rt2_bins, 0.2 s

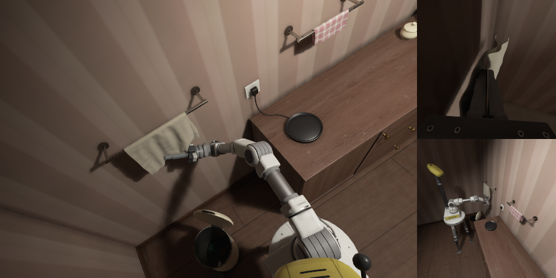R 671 288 1001, 19 89 42, -98 21 0, 2. Camera -9 171 1973, 55 -8 -83, -48 -85 -23

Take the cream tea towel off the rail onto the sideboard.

0 129 128 129 129 130 128 255
